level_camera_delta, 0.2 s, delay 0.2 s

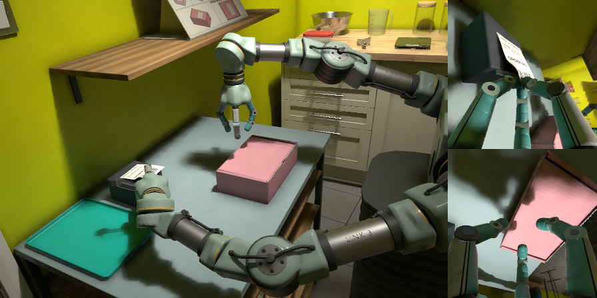R 4 459 964, 0 100 0, 84 0 -54, 50, tips 0 -33 147, 28 16 147, -28 16 146. L -249 521 825, -26 20 94, -5 -98 20, 0, tips 0 7 146, 6 -2 145, -5 -3 146. Base. Camera 1413, -4 48 88, 100 8 0

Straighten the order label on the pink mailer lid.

R500500500500500500501t500499500i500500500m499500500 L502497499500500500517t500481489i479512483m522513482 B500500500
